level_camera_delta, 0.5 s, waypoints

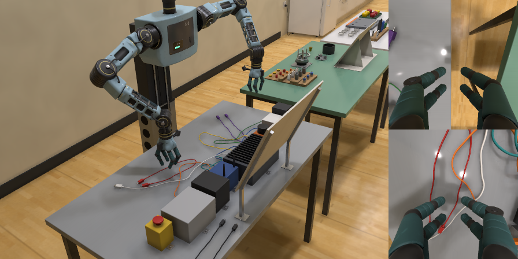R -168 975 1442, 0 100 0, 80 0 -60, 27, tips 19 -22 131, 19 22 131, -19 22 131, -19 -22 131. L 308 930 2095, 0 100 0, 60 0 80, 25, tips 19 21 131, 19 -21 131, -19 -21 131, -19 21 131. Base. Camera 1051, -3 49 87, 100 6 0

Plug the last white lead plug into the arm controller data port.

R351504446500598500501t500500501i500500500m500501501r500500500 L500500500t500500500i500499500m500500500r500500500 B500500500
